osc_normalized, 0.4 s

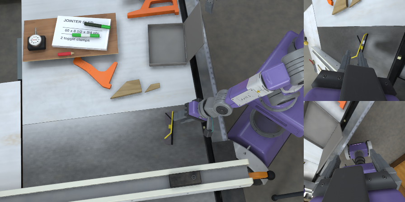R 429 12 203, 0 0 -100, 0 -100 0, 94. L 269 467 96, 54 37 -76, -62 -43 -66, 26. Camera -9 953 1588, 25 -29 -92, -79 -61 -2

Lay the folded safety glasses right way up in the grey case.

[0.000, 0.000, 0.000, 0.000, 0.000, 0.000, -1.00, 0.082, 0.015, -0.242, 0.000, 0.000, 0.000, 0.44]
